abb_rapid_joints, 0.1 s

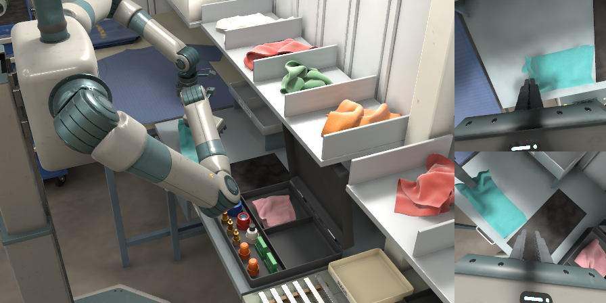R joints 41 -1 -71 103 26 -98 46, 489 173 111, 30 22 -93, 58 -82 -1, 22. L joints 77 66 -111 110 69 -63 45, 482 426 72, 1 5 -100, -12 -99 -5, 3. Torso joints 784. Base. Camera 7 -1286 1191, 28 77 -58, 94 -35 -2
T_ROB_R: MoveAbsJ [41.4,-0.8,-71.5,103.2,25.9,-97.6,45.8], vmax, fine, tool0;
T_ROB_R: g_MoveTo 21.8;
T_ROB_L: MoveAbsJ [76.9,65.5,-111.0,110.4,68.9,-63.5,45.1], vmax, fine, tool0;
T_ROB_L: g_MoveTo 2.7;
Set_torso [784.3];
Set_base [0.0,0.0,0.0];

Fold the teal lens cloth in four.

T_ROB_R: MoveAbsJ [41.4,-0.6,-71.5,103.7,25.6,-98.0,46.1], vmax, fine, tool0;
T_ROB_L: MoveAbsJ [77.2,65.3,-111.1,110.8,68.7,-64.0,45.7], vmax, fine, tool0;
T_ROB_L: g_MoveTo 1.7;
Set_base [0.1,0.0,0.0];
